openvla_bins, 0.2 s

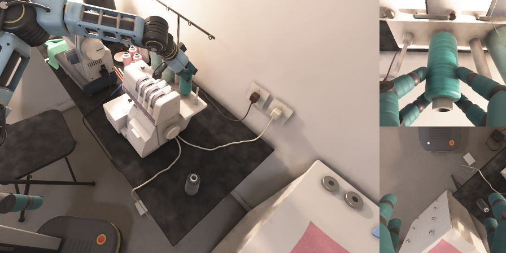R -207 138 189, -7 58 82, 8 -81 58, 112, tips 19 -66 131, 19 66 131, -19 66 131, -19 -66 131. L -13 -196 715, 35 20 91, -66 -64 39, 31, tips 19 23 130, 19 -24 131, -19 -21 131, -19 20 130. Camera 734, 7 -57 -82

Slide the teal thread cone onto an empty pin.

128 128 128 128 128 128 255 128 128 128 128 128 128 128 128 128 128 128 128 128 132 134 128 128 128 38 128 128 128 128 128 128 128 128 128 128 128 128
